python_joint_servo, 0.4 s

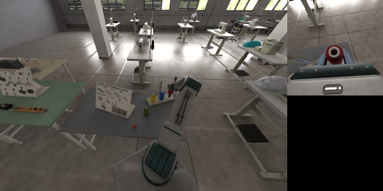R joints 60 65 20 73 49 -2 108, 611 -561 165, 60 -42 -68, -58 -81 -1, 45. Torso joints 612. Base. Head -27 44. Camera -3 113 868, 64 -33 -70, -46 -89 0
arm.servo_j([1.044, 1.129, 0.355, 1.277, 0.847, -0.037, 1.889])
arm.gripper.move(0.045)
torso.move(0.612)
base.move(0.000, 0.000, 0.000)
head.move(-0.473, 0.770)

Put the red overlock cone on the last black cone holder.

arm.servo_j([1.102, 1.259, 0.472, 1.228, 0.770, -0.112, 1.840])
arm.gripper.move(0.035)
head.move(-0.472, 0.770)
